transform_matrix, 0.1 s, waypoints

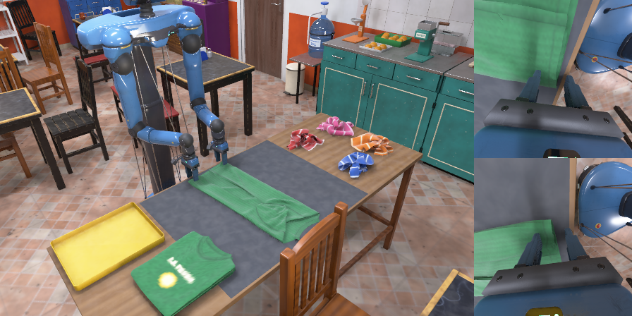R 405 -116 828, 7 0 -100, -100 0 -7, 47. L 411 93 827, 7 0 -100, -100 0 -7, 47. Base. Camera 1691 -1020 1981, -60 58 -56, 71 70 -3
right matrix: -0.001 -0.998 0.067 0.405 -1.000 0.001 -0.002 -0.116 0.002 -0.067 -0.998 0.828; gripper: 0.047
left matrix: -0.003 -0.998 0.067 0.411 -1.000 0.003 0.000 0.093 -0.001 -0.067 -0.998 0.827; gripper: 0.047
base: 0.000 0.000 0.000

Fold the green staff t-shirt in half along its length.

right matrix: -0.013 -0.997 0.072 0.404 -1.000 0.012 -0.003 -0.116 0.003 -0.072 -0.997 0.813; gripper: 0.042
left matrix: -0.015 -0.997 0.077 0.411 -1.000 0.015 0.004 0.093 -0.005 -0.077 -0.997 0.813; gripper: 0.042
base: 0.000 0.000 -0.001
